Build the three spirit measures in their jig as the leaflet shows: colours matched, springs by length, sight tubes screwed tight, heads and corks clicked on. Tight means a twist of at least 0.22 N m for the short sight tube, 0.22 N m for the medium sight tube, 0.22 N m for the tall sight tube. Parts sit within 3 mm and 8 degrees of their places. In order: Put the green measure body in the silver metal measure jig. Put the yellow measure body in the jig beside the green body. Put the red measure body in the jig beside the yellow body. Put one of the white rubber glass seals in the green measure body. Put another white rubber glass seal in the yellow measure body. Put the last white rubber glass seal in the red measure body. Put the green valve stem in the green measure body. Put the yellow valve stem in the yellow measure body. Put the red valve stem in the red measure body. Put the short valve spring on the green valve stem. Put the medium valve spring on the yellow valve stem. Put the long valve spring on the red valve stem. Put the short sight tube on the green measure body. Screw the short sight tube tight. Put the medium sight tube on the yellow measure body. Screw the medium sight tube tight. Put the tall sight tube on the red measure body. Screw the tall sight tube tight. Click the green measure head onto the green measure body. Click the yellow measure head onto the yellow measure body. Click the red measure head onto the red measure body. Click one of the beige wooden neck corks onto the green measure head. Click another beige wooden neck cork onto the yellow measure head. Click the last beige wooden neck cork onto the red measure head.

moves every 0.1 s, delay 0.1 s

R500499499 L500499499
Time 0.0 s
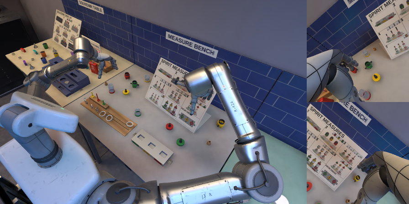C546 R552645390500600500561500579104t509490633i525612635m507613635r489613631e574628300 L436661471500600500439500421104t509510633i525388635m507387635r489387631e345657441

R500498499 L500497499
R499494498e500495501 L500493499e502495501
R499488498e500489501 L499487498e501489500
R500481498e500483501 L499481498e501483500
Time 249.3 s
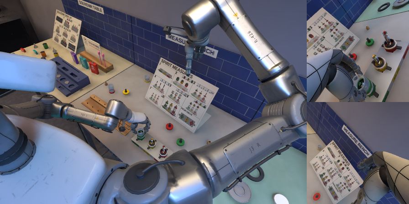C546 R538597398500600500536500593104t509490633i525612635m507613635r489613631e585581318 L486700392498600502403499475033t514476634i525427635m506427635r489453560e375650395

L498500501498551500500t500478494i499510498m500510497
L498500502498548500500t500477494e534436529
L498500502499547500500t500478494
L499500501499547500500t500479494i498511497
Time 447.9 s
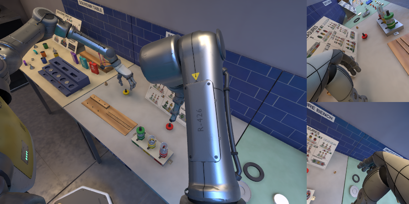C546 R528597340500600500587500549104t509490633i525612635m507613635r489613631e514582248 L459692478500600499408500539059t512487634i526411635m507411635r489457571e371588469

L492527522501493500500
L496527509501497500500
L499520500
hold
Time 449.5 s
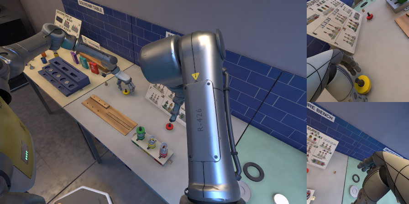C546 R529597340500600500587500549104t509490633i525612635m507613635r489613631e514582248 L455715489500600499404500528059t512487634i526411635m507411635r489457571e375606468

hold
hold
hold
hold
hold
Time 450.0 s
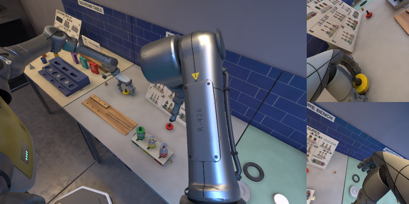C546 R529597340500600500587500549104t509490633i525612635m507613635r489613631e514582248 L455717489500600500404500528059t512487634i526411635m507411635r489457571e375608467

hold
L500498498
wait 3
Lt501497500i500504500m500503500
Lt501495500i500505500m500505500
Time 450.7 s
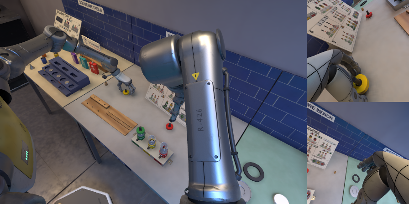C546 R528597340500600500587500549104t509490633i525612635m507613635r489613631e514582248 L456717489500600500404500528059t512487634i526411635m507411635r489457571e375608467

Li500505500m500505500
Lt501496500i500505500m500505500
Lt501496500i500505500m500505500
Li500505500m500505500
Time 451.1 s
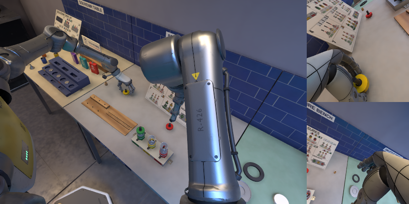C546 R529597340500600500587500549104t509490633i525612635m507613635r489613631e514582248 L456717489500600500404500528047t513481634i526418635m507418635r489457571e375608467

Lt500497500i500505500m500505500
Lt501497500i500505500m500505500
Lt500501500i500502500m500505500
Lt500494499i500503499m500502499
Lt501481496i499508498m500507497r500500497
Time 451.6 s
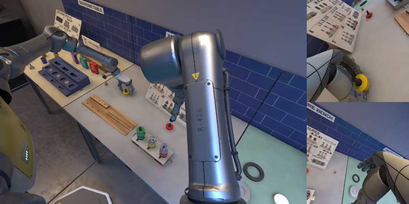C546 R529597340500600500587500549104t509490633i525612635m507613635r489613631e514582248 L456717489500600500404500528040t514480634i526424636m507423636r489457571e375608467

Lt503469492i498513497m500512495
Lt503468491i498515496m499514495r500500497
Lt503468491i498517496m499516495r500500497
Lt503468491r500500497
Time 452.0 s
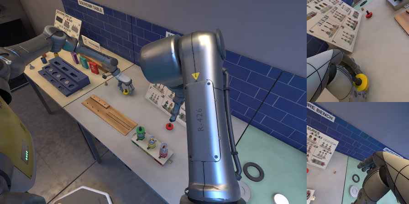C546 R529597340500600500587500549104t509490633i525612635m507613635r489613631e514582248 L456717489500600500404500528037t514477633i526424635m507424635r489457568e375608467

Lt503468491r500500497
L500495499t503468490r500499497
L500487499t503468490r500499497
L499481499t503468490r500499497
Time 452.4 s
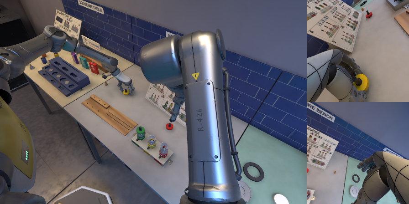C546 R529597340500600500587500549104t509490633i525612635m507613635r489613631e514582248 L456717489500600500404500528037t514477634i526425635m506424635r489456564e375607467

L499480498t503468490
L499485498t503468490r500499498
L499492499t502468490
Lt502468490i498517495r500498499
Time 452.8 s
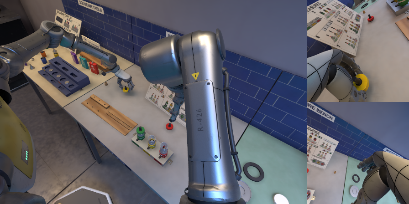C546 R528597340500600500587500549104t509490633i525612635m507613635r489613631e514582248 L456710489500600500404500528036t514477634i526424636m506424635r489455561e373602468

Lt502468490
Lt502468490
L501493496t502468490
L502482491500501500500t502468490e504486501
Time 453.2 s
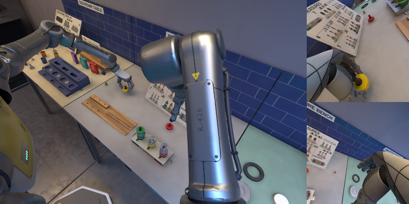C546 R529597340500600500587500549104t509490633i525612635m507613635r489613631e514582248 L456710489500600500404500528036t514477634i526425635m506424635r489453560e373602468

L508476480500505500500t502468490e507482501
L514479465500510500500t502468490e510482500
L520484453500513500500t502468490e518488498
L523486448500514500500t502468490e522488498
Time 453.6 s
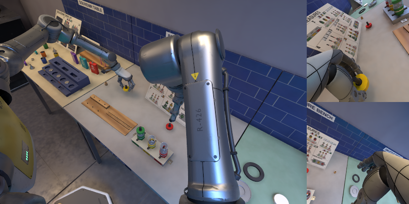C546 R528597340500600500587500549104t509490633i525612635m507613635r489613631e514582248 L459703481500600500406500534036t514477634i526425635m506424635r489453560e374595469

L523489445499514501500t502468490e525492496
L521490445499515501500t502468490e527494495
L522489446500515500500t502468490e527494494
L522488446500515500500t502468490e530495493
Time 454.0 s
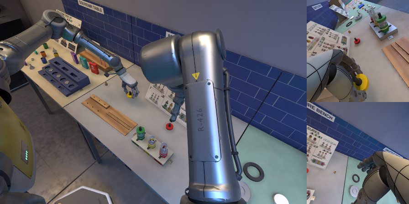C546 R529597340500600500587500549104t509490633i525612635m507613635r489613631e514582248 L468698460499600499415500552036t514477634i526425635m506424635r489453560e383589467

L522488446499514500500t502468490e531494491
L521490446499514500500t502468490
L522489446500514500500t502468490
L523488446500515500500t502468490e534501487
